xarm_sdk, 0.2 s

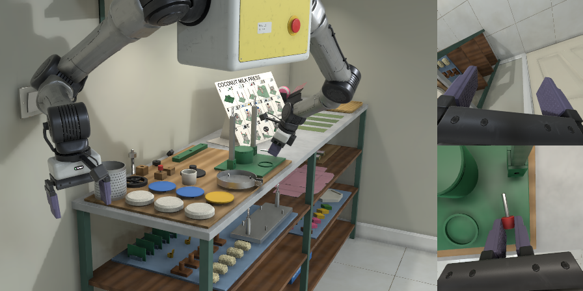R 351 -612 54, 44 6 -90, 37 -92 12, 17. L 56 447 228, -1 -9 -100, 30 95 -9, 94. Base. Camera -874 1055 668, 65 -71 -28, -74 -67 2
right.set_servo_cartesian([350.9, -611.9, 53.9, 172.2, -25.2, 25.1])
right.set_gripper_position(150)
left.set_servo_cartesian([55.8, 446.7, 228.0, -174.7, 0.8, 162.6])
left.set_gripper_position(850)
base.move(0.0, 0.0, 0.0)

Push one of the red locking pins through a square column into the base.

right.set_servo_cartesian([367.3, -620.2, 42.1, 178.3, -25.2, 17.1])
right.set_gripper_position(88)
left.set_servo_cartesian([55.9, 447.0, 228.1, -174.7, 0.8, 162.6])
